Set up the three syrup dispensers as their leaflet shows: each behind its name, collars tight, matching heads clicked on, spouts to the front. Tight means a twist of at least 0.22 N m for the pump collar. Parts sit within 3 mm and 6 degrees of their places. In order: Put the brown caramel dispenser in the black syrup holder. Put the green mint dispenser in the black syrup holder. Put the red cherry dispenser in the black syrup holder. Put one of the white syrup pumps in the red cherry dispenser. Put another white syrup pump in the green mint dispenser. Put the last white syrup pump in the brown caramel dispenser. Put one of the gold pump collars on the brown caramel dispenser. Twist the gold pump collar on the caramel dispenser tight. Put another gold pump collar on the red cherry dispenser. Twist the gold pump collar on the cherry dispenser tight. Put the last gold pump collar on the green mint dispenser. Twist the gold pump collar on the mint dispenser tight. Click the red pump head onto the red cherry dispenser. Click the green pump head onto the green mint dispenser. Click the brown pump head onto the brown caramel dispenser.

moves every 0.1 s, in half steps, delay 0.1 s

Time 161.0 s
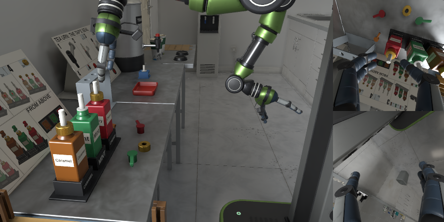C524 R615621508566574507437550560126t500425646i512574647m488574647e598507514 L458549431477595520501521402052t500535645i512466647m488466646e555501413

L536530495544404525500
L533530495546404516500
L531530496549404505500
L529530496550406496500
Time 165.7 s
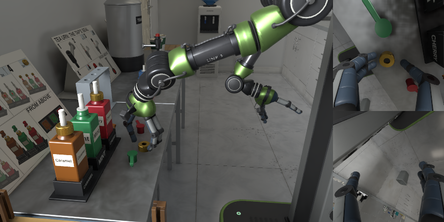C524 R615621508566574507437550560126t500425646i512574647m488574647e598507514 L481603427500600500417500556052t500535645i512466647m488466646e571506407

hold
hold
Lt500496500i500505500m500504500
Lt500495500m500505500
Li500505500
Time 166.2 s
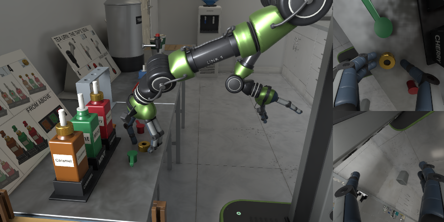C524 R615621508566574507437550560126t500425646i512574647m488574647e598507514 L482604427500600500417500556050t500534645i512467647m488467646e571506407

Lt500495500i500506500m500505500
Lt500495500i500506500m500505500
Lt500495500i500506500m500505500
Lt500495500i500506500m500505500
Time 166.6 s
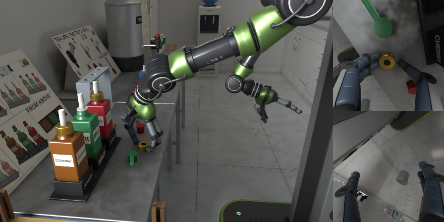C524 R615621508566574507437550560126t500425646i512574647m488574647e598507514 L482604427500600500417500556037t500528645i512474647m488473646e571506407

Lt500495500i500506500m500505500
Lt500501500i500501499m500505500
Lt500499500i500502499m500501500
Lt500494498i500506498m500503499
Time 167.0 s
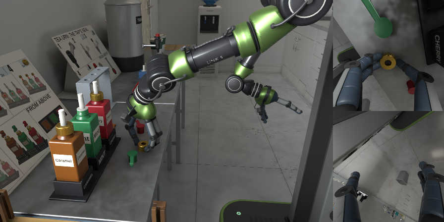C524 R615621508566574507437550560126t500425646i512574647m488574647e598507514 L482604427500600500417500556030t500525646i512478647m488477647e571506407

Lt500488496i500509498m500505498
L502494499t500489497i500508498
L500466500m500506498
L500430500500498500500i500508498m500507498
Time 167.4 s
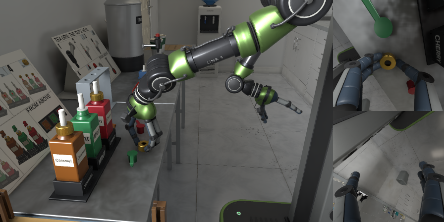C524 R615621508566574507437550560126t500425646i512574647m488574647e598507514 L482604427500600500417500556028t500523645i512478647m488478646e571506407

L495390497500494500500i500509498
L492364494499490498500
L481348487499486498500t500490497i500510497m500508498
L471344483497484497500t500488496i500511496m500509497
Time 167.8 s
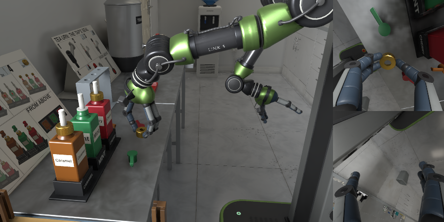C524 R615621508566574507437550560126t500425646i512574647m488574647e598507514 L481590427500600500416500554028t500523645i512478647m488478646e577507406

L455348473497482497500m500510497
L440354465499482496500
L424366455499482496500
L407382446499482496500
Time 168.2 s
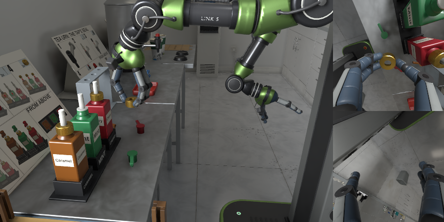C524 R615621508566574507437550560126t500425646i512574647m488574647e598507514 L474565423501600499411501546028t500523645i512479647m488478646e575507406

L392410438497482497500
L384438434497484497500
L396476439499488498500
L418504452499492498500
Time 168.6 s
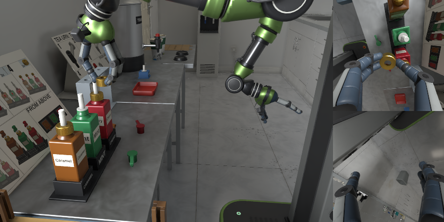C524 R615621508566574507437550560126t500425646i512574647m488574647e598507514 L457549414503600499407504537028t500523645i512479647m488478646e558503405

L451514471
L477510486
hold
hold
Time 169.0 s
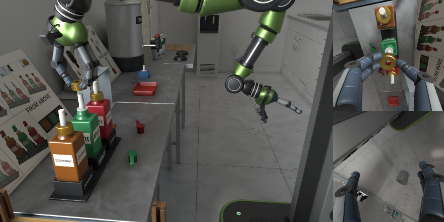C524 R615621508566574507437550560126t500425646i512574647m488574647e598507514 L446550408505600499406505534028t500523645i512479647m488478646e547498404

hold
hold
hold
hold
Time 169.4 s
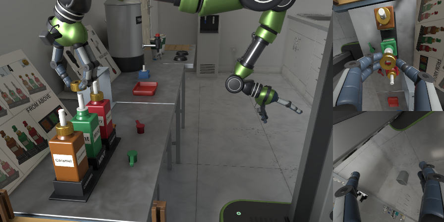C524 R615621508566574507437550560126t500425646i512574647m488574647e598507514 L446550408504600498406504534028t500523645i512479647m488478646e547498404

L501498502
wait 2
L503506500503500500500
L504514499504500502500
L505524496
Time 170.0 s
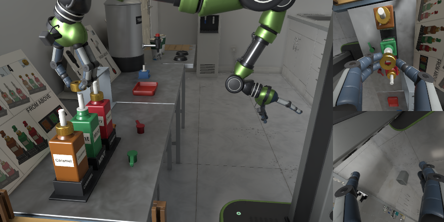C524 R615621508566574507437550560126t500425646i512574647m488574647e598507514 L446550408504600499406504534028t500523645i512479647m488478646e547498404

L504528499
L503530500
L503532500
L503532500
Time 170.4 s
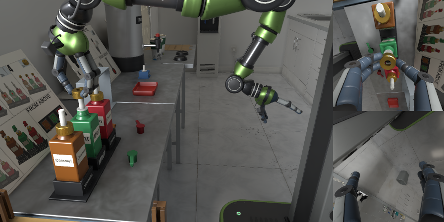C524 R615621508566574507437550560126t500425646i512574647m488574647e598507514 L446555408504600500406503534028t500523645i512479647m488478646e548499403

L503534500
L500530500
L500526500
L500520500501510502500
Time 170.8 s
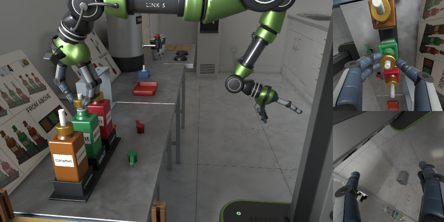C524 R615621508566574507437550560126t500425646i512574647m488574647e598507514 L446561408504600500406503534028t500523645i512479647m488478646e547499403

L501516502501522502500
L503512500500546500500
L503510500500570500500
L504508502500600500500
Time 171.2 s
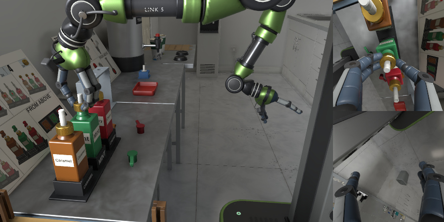C524 R615621508566574507437550560126t500425646i512574647m488574647e598507514 L446563408503600500412503548027t500523645i512479646m488478646e546498403

L504508502500622500500
L501500502501636502500
L501500502503642500500
L501500502502644499500
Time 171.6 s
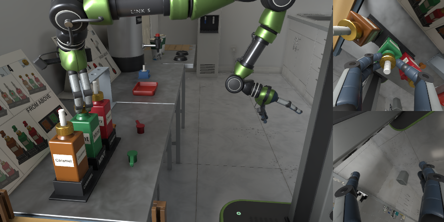C524 R615621508566574507437550560126t500425646i512574647m488574647e598507514 L446564408502600497461504592027t500523645i512479646m488478646e539494401

L504500502502646499500
L504500502502646499500
L507500502500638497500
L507500502500600497500
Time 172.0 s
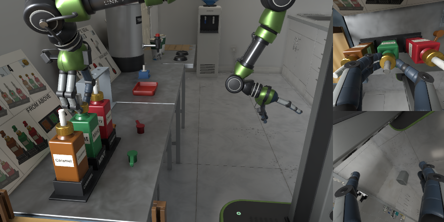C524 R615621508566574507437550560126t500425646i512574647m488574647e598507514 L446564408499600496541504591027t500523644i512479646m488478646e524483400

L508500501500556497500
hold
hold
hold
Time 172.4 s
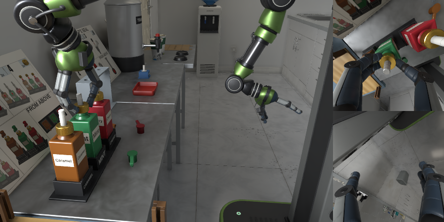C524 R615621508566574507437550560126t500425646i512574647m488574647e598507514 L447564408499600497569503573027t500523644i512479646m488478646e515473401

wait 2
Lt500494499i500505499m500505499
Lt500501500i500501500m500501500
L503500500t500501500i500499500m500499500
Lt500502500i500497500m500497500
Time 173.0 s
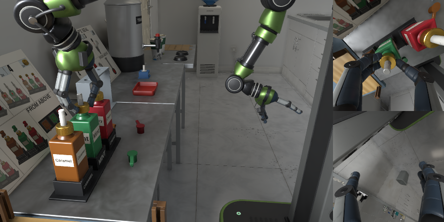C524 R615621508566574507437550560126t500425646i512574647m488574647e598507514 L447564408499600497569503572029t500524645i512478647m488478646e514473401

Lt500503500i500496500m500496500
hold
hold
Li500498500m500499500
L503498500497484503500t500501500i500498500m500499500
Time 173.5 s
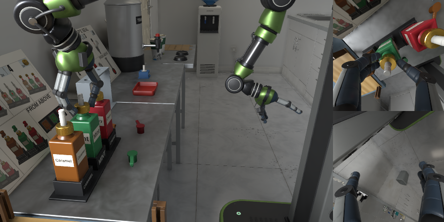C524 R615621508566574507437550560126t500425646i512574647m488574647e598507514 L447565408499600497569503572036t500527645i512474647m488474646e514473401

L503498500494452505500m500499500
L504498502488422508500
L505498503484396509500
L504498505481376509500m500499500
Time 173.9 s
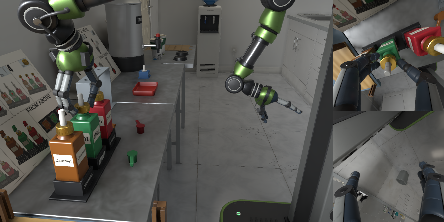C524 R615621508566574507437550560126t500425646i512574647m488574647e598507514 L446565408498600493552507585039t500528645i512472647m488473646e520480401

L501498504484360506500
L500498503490352504500
L498498501496350501500
L497498500498350501500
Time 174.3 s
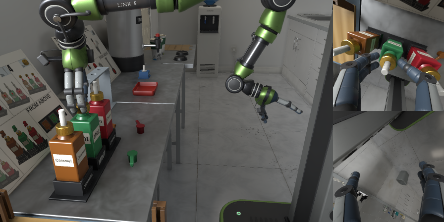C524 R615621508566574507437550560126t500425646i512574647m488574647e598507514 L447565408504598483481517597039t500528645i512472647m488472646e532490403

L499498498500350503500
L499498498500350503500
L499498498501380504500
L498498501501426504500
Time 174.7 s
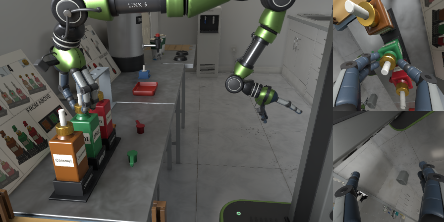C524 R615621508566574507437550560126t500425646i512574647m488574647e598507514 L446565408516598491415519549039t500528645i512472647m488472646e538494404

hold
L501498502
hold
hold
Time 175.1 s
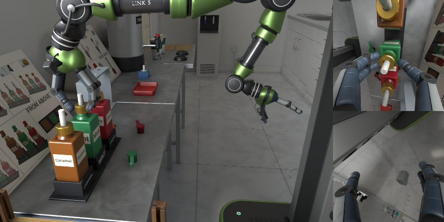C524 R615621508566574507437550560126t500425646i512574647m488574647e598507514 L446565408517599497403517520039t500528645i512472647m488472646e540494405

L503498500500500500500t500496500i500505500m500504500
hold
Li500505500m500504500
Lt500496501i500505500m500504501
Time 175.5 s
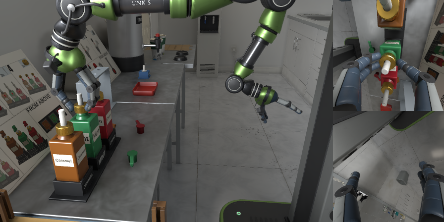C524 R615621508566574507437550560126t500425646i512574647m488574647e598507514 L446565408517599497403517519034t500526645i512475647m488475646e540494405

Lt500501501i500500499m500504501
Lm500505500
Lt500494498i500506498m500504498
Lt500483494i500513497m500510496
Lt500481493i500514497m500511496
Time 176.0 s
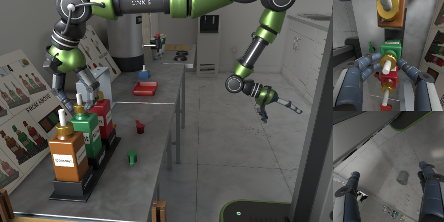C524 R615621508566574507437550560126t500425646i512574647m488574647e598507514 L446565408517599497403517519031t500525646i512477646m488478647e540494405

Lt500483494
Li500514496m500512496
hold
L503498500500510500500
L504498502500550500500t500483494i500515495m500513496
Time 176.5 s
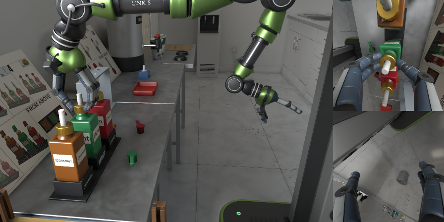C524 R615621508566574507437550560126t500425646i512574647m488574647e598507514 L446565408517599497403517520027t500523645i512478646m488478646e540494405

L503498503499596498500
L504498505500628500500t500482494
L504498505500644500500i500516495
L505498503503648500500t500481493i500517494m500515495
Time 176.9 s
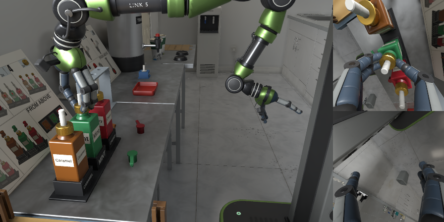C524 R615621508566574507437550560126t500425646i512574647m488574647e598507514 L447565408514598488426518564027t500523645i512478646m488478646e538494404

L504498502503650500500t500479491i500519493m500517494
L504498502503650500500
L504498502502650499500
L506498500502648499500t500479492
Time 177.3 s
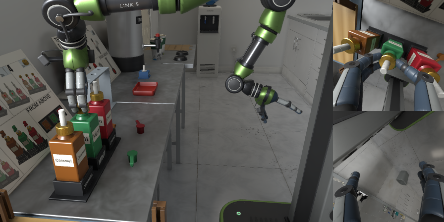C524 R615621508566574507437550560126t500425646i512574647m488574647e598507514 L447565408500598482499518598027t500522644i512478646m488478646e533490403

L507498499500648500500
L507498499500648500500
L506498498499650498500
L505498496499650498500
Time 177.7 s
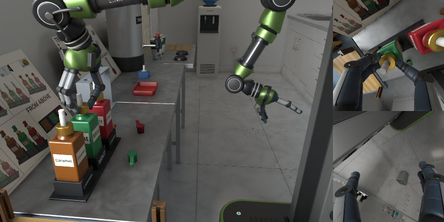C524 R615621508566574507437550560126t500425646i512574647m488574647e598507514 L447565408487598487565518574027t500522644i512478646m488478646e527485403

L505498496499650498500
L505498496499648498500
L502498496497648500500
L502496496497650500500
